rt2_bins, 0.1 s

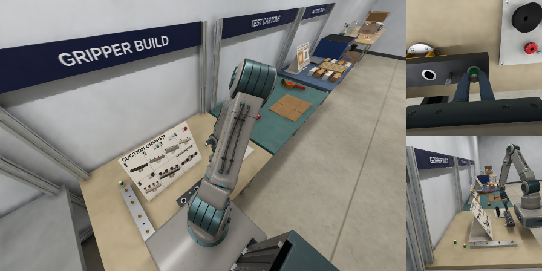R 223 -256 111, -17 0 -98, 0 -100 0, 16. Base. Camera -17 96 826, 51 -46 -73, -67 -74 0

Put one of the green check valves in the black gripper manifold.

0 128 128 126 128 128 128 255 128 128 128
